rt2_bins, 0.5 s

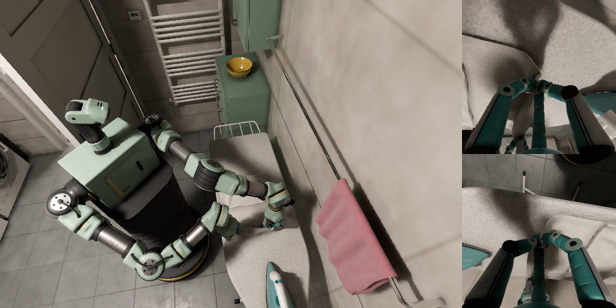R 507 118 943, 13 13 -98, -41 91 7, 5, tips 0 -4 147, 11 8 146, -12 7 145. L 641 256 942, 12 -11 -99, 99 4 11, 5, tips 0 7 147, 10 -6 147, -11 -6 144. Camera 746 -144 2005, -38 47 -80, 81 58 -4

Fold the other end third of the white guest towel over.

0 118 138 144 135 108 172 210 128 128 128 128 128 128 128 128 128 118 139 144 116 116 130 209 128 128 128 128 128 128 128 128 128
